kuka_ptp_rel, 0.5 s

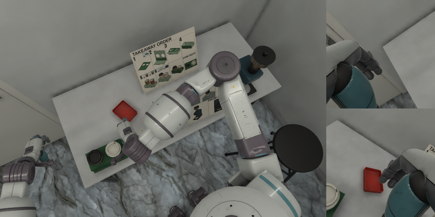R joints 130 24 -97 125 65 -96 113, 591 57 1048, -1 0 -100, 97 -22 -1, 90, tips 21 2 153, 30 113 155, 5 114 155. L joints 137 68 -113 101 81 -49 25, 776 400 1020, 0 0 -100, -98 22 0, 89, tips 21 -3 153, 30 -112 154, 6 -112 154. Torso joints 433. Base. Camera 326 70 2030, 27 -22 -94, -61 -79 1

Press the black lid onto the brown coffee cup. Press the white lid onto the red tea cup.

END
